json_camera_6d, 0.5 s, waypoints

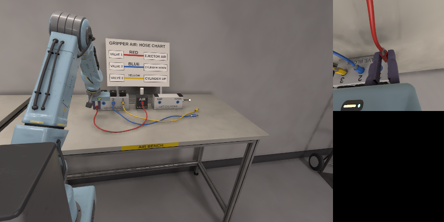R -386 -22 962, -17 76 63, -95 4 -31, 14. Base. Camera 472, 8 -91 -42
{"arm": {"position": [-0.386, -0.022, 0.962], "rotation": [0.264, 0.647, -0.715, -0.949, 0.043, -0.311], "gripper": 0.014}, "base": [0.000, 0.000, 0.000]}

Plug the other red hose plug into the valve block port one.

{"arm": {"position": [-0.375, -0.025, 0.974], "rotation": [0.218, 0.652, -0.726, -0.964, 0.026, -0.266], "gripper": 0.000}, "base": [0.000, 0.000, 0.000]}
